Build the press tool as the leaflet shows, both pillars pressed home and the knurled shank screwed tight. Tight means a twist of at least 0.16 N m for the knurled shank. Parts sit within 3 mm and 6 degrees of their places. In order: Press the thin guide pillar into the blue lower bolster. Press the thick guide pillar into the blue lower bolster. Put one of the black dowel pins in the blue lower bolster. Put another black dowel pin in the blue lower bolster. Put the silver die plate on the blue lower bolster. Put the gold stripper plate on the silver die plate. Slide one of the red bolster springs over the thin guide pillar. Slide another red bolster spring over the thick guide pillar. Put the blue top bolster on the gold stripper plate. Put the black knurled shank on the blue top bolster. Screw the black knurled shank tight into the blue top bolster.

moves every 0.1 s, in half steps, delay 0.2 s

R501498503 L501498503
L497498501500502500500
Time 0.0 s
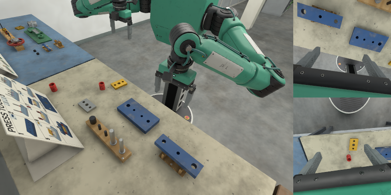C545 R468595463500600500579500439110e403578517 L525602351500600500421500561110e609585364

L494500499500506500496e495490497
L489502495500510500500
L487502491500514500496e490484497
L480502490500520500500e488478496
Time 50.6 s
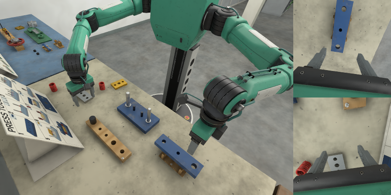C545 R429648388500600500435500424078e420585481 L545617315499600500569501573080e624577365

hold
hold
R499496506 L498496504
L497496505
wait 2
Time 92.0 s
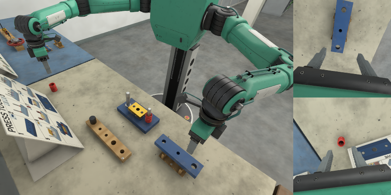C545 R377628417501600500559499419049e405574507 L545617316499600500569501573080e624577365

R499552497
R500546500
R502540501
R502534501
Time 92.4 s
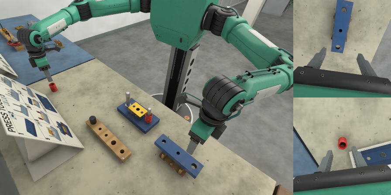C545 R376640416501600500560499420049e407580505 L545617316499600500569501573080e624577365

R501524503
R501518503
R501508503
hold
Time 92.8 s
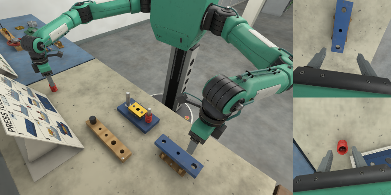C545 R376646416501600500560499420049e407582505 L545617316499600500569501573080e624577365

hold
hold
hold
R502498501
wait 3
R501508503499500502503
R501518503501500503495
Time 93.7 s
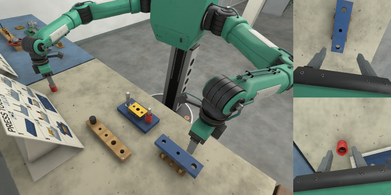C545 R376647416501600500560499420049e407583505 L545617316499600500569501573080e624577365

R501528503
R502532501500500500491
R501530503
R499522502
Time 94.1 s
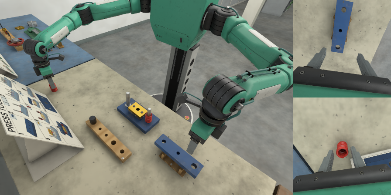C545 R376652416499600500560500420042e408585504 L545617316499600500569501573080e624577365

R499510502
R501502503
hold
R501498503500500500460
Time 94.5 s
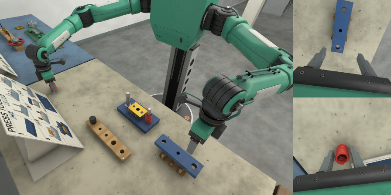C545 R376656416500600500560500420042e408587503 L545617316499600500569501573080e624577365

R501498503500500500460
R502498501500500500460
R501498503500500500490
R501498503500500500490
R501498503500500500490
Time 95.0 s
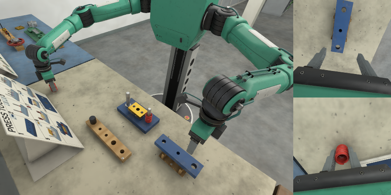C545 R376656416500600500560500420031e408587503 L545617316499600500569501573080e624577365

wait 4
R501490503
R501482503
R501472503
R503464504
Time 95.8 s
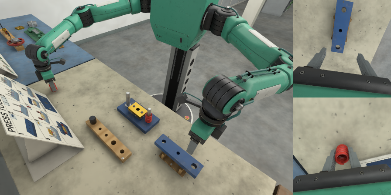C545 R376654416500600500560500420031e408586503 L545617316499600500569501573080e624577365

R506454501
R512450499
R521448497
R534446495500502500500
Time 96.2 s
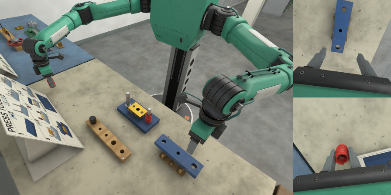C545 R377646416500600500560500420031e407582504 L545617316499600500569501573080e624577365

R550450490500514500500
R564456485500526500500
R573464484500532500500
R578468484500536500500
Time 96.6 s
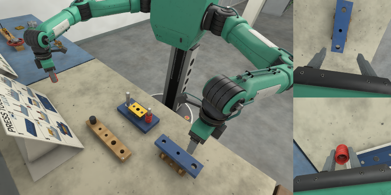C545 R387635413499600500552501414031e406578505 L545617316499600500569501573080e624577365

R581468483500538500500
R581468483498538499500
R581470483498538499500
R579472482501538498500
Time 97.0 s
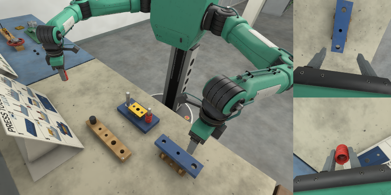C545 R405629409499600500526500403031e407576503 L545617316499600500569501573080e624577365

R579474482501538498500
R580476480500538500500
R582478481498538499500
R583480482498536499500
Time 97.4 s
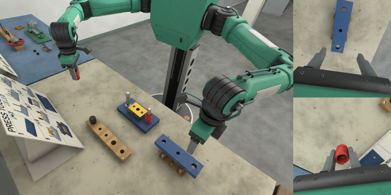C545 R422623404499600501497500400031e410575497 L545617316499600500569501573080e623577365

R583486482500536500500
R582490481500538500500
R582494479498538499500
R582498479498538499500
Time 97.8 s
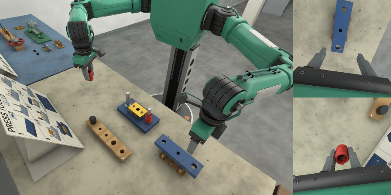C545 R440620400499600500469500405031e414574488 L545617316499600500569501573080e623577365

R582500481500538500500
R582500481500536500500
R580498480498534499500
R579498482498530499500
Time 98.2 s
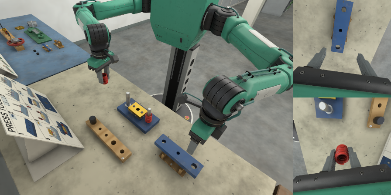C545 R459621394499600500443500418031e420575479 L545617316499600500569501573080e623577365

R573498484498518499500
R564498485500506500500
R556502488
R546508490
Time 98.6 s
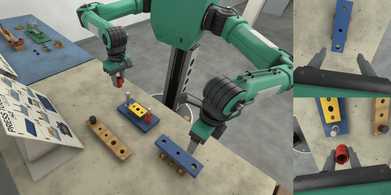C545 R475621390499600500432500427031e428575470 L545617316499600500569501573080e623577365

R530516495
R516522499
R508522502
R504518502
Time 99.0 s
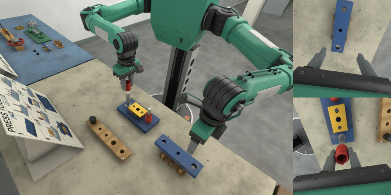C545 R482624388499600500432500427031e432577466 L545617316499600500569501573080e623577365

R501508503
hold
hold
R498498504
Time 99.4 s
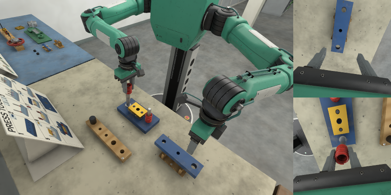C545 R483627388499600500432500427031e432579466 L545617316499600500569501573080e623577365

hold
R498500504
R498498504
R498498504
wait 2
R498498504
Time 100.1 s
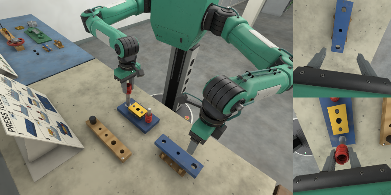C545 R482627388499600500432500427031e432579466 L545617316499600500569501573080e623577365

R496498503498502499500
R496500503499502497500
R498504504
R500508504
R501510503
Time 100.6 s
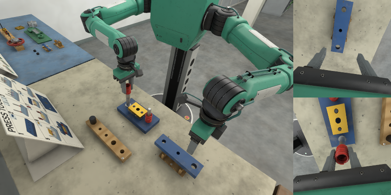C545 R482628388500600500431500428031e431579467 L545617316499600500569501573080e623577365

R501510503
R500510504
R498508504
R498508504
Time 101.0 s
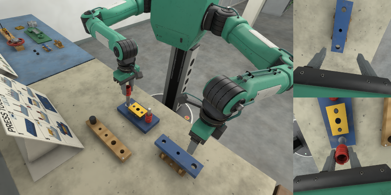C545 R482631388501600500431500428031e432581467 L545617316499600500569501573080e623577365

R500510504
R500510504
R500508504
R498508504
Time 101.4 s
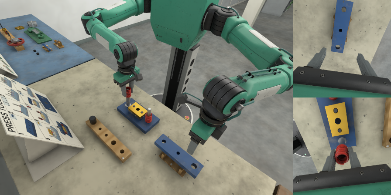C545 R482633388501600500431500428031e432582467 L545617316499600500569501573080e623577365

R498510504
R500510504
R500508504
R498508504
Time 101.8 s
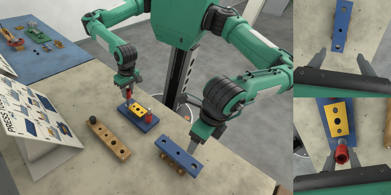C545 R482636388501600500431500428031e432583467 L545617316499600500569501573080e623577365

R498510504
R500510504
R498508504
R498508504
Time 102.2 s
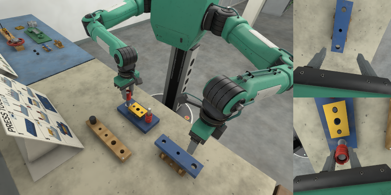C545 R482638388501600500431500428031e432585467 L545617316499600500569501573080e623577365

R498508504
R498508504
R498510504
R498510504
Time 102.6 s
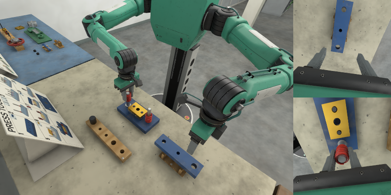C545 R482640388500600500431500427031e432586467 L545617316499600500569501573080e623577365

R498510504
R498510504
R498510504
R498508504
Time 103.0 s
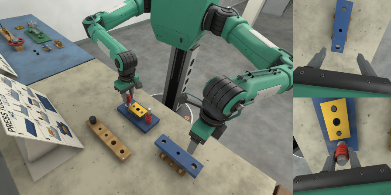C545 R482643388500600500431500427031e432587467 L545617316499600500569501573080e623577365

R498508504
R498510504
R498510504
R498508504
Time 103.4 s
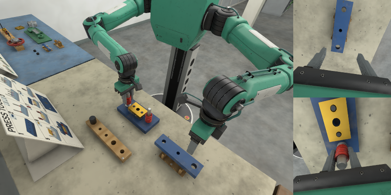C545 R482646388501600500431500427031e433588467 L545617316499600500569501573080e623577365

R498508504
R498508504
R498510504
R498510504
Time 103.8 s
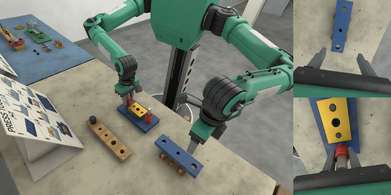C545 R482648388500600500431500427031e433589467 L545617316499600500569501573080e623577365

R500510504
hold
R498498504
hold
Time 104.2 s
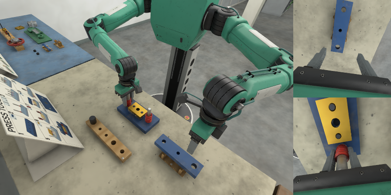C545 R482649388500600500431500427031e433590467 L545617316499600500569501573080e623577365

hold
hold
hold
hold
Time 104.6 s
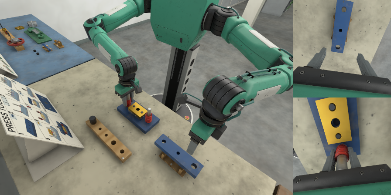C545 R482649387500600500431500427031e433590468 L545617316499600500569501573080e623577365

R498498504500500500515
hold
hold
hold
hold
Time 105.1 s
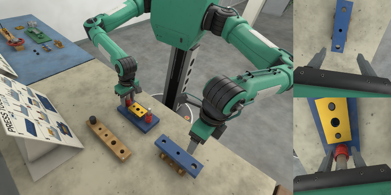C545 R481649388500600500431500427046e433590468 L545617316499600500569501572080e623577365

hold
R501498503
hold
R503498504
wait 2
R501498503
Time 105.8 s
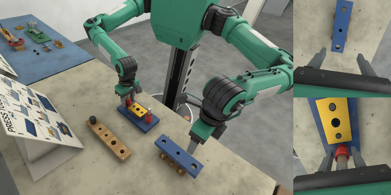C545 R482649388500600500431500427046e433590467 L545617316499600500569501573080e623577365

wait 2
R499490502 L498500504
R499480502 L495502504
R501470503 L492506507
R498462504 L491508509
R498450504 L489512508
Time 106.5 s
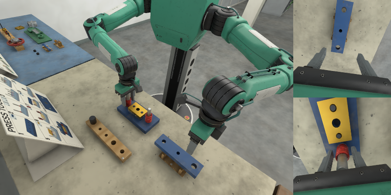C545 R482646388500600500431500427046e433588467 L544618316499600500569501573080e623577365

R498440504 L487516509500500500503
R499430502 L486520511
R496424503 L484522510500500500495
R478430504 L483524512
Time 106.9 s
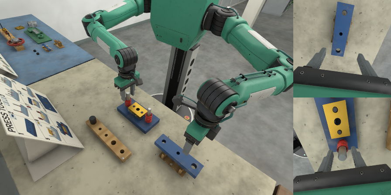C545 R482635388500600500431500428046e432581467 L542622317499600500569501573083e621579365

R456442507 L483524512
R437466509 L484524510
R426486509 L487526509
R419496508 L489528508
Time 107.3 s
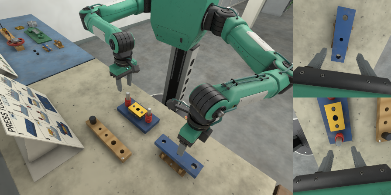C545 R475621388500600500431500427046e428575470 L538627319499600500569501573078e619582365

R419498508 L490528506500500500503
R420498511 L495530506
R421498509 L495528506498500499495
R421500509 L495528504
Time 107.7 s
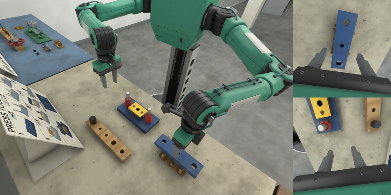C545 R458620389501600500431500427046e422574477 L536634320500600500569500572081e618585365

R423500510 L497530505500500500500
R420500511 L500530504
R421500509 L499528502
R427500510 L501526503
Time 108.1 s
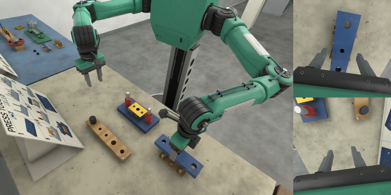C545 R440621391501600500431500427046e418574482 L535641320500600500569500572076e617587365

R437500509 L501522503500500500503e493504501
R446500509 L501518503
R458500508 L501514503500500500495
R470500507 L500512504
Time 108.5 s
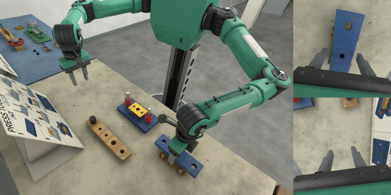C545 R425621392501600500431500427046e416573485 L535647320500600500569500573079e617589366

R479498505 L501508503
R488498505
L501498503
hold
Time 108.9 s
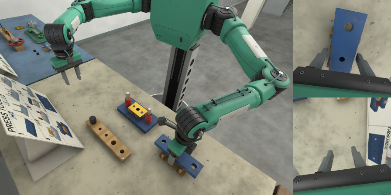C545 R419621393501600500431500427046e415573486 L535650320500600500569500573074e617590366

hold
L499498502500500500460
L499498502500500500460
L500498504500500500460
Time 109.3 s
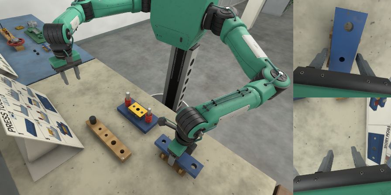C545 R419621393500600500431500427046e415573486 L535650320500600500569500573061e617590366

L500498504498500499490
L501498503498500499490
L501498503499500502490
hold
hold
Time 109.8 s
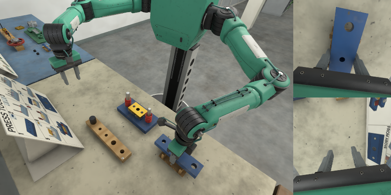C545 R419621393500600500431500427046e415573486 L535650320500600500569500573054e617590366

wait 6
L501496503
L501492503
L501486503
L501480503
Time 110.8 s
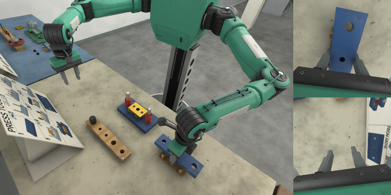C545 R419621393500600500431500427046e415573486 L535650320500600500569500573054e617590366

L498474504
L498470504
L498464504
L500464504500498500500
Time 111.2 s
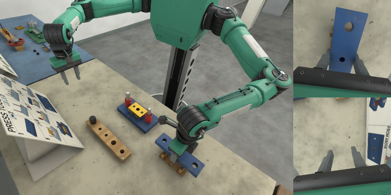C545 R419621393500600500431500427046e415573487 L535647320500600500569500573054e617589366

L501462503500494500500
L501462503500492500500
L500458504498486499500
L498456504498480499500
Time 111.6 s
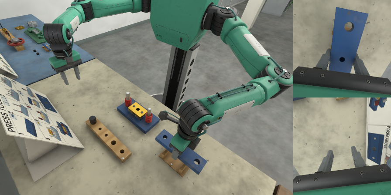C545 R419621393500600500431500427046e415573487 L535640320500600500566500575054e618586365

L498454504500474500500
L497456505500470500500
L496456507500468500500e489484495
L495456509500466500500
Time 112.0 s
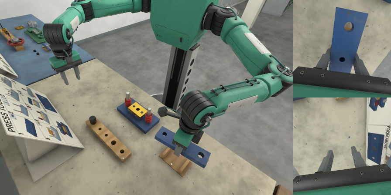C545 R419621393500600500431500427046e415573487 L535631320500600500550500586054e618584365

L494458512500464500500
L489460517500464500500
L487462520500464500500
L486466524500464500500
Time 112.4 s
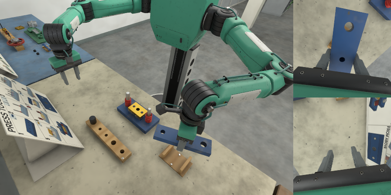C545 R419621393500600500431500427046e415573486 L534624322500600500525500597054e617581364

L484472528500464500500
L481476528500464500500
L478478529500464500500
L477482531500466500500e481496497
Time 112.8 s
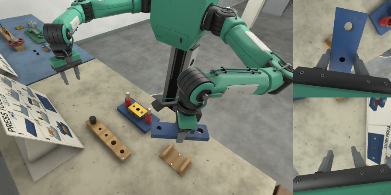C545 R419621393500600500431500427046e415573486 L530619327500600500497500600054e615580364

L478488534500466500500
L477490536500464500500
L478492534499464502500
L478494534499464502500
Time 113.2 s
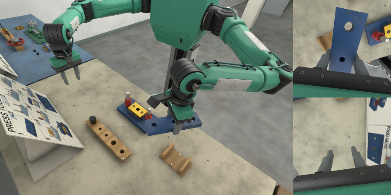C545 R419621393500600500431500427046e415573486 L525617334500600500470500595054e612580363

L478496534500464500500
L477494536500466500500
L478494534502466501500
L479494532502464501500e479500498
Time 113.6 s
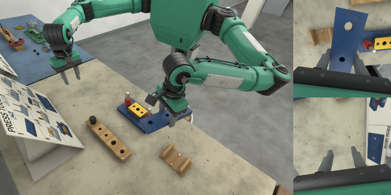C545 R419621393500600500431500427046e415573486 L520617340500600499445500583054e609582363

L478494534500464500500
L478494534500464500500
L479494532500464500500
L478494534500466500500
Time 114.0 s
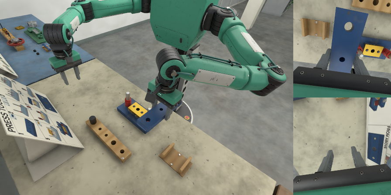C545 R419621393500600500431500427046e415573486 L515617347500600500424500565054e605583363

L478494534500466500500
L478494534500464500500e479490498
L478492534500464500500e481478497
L478492534500464500500
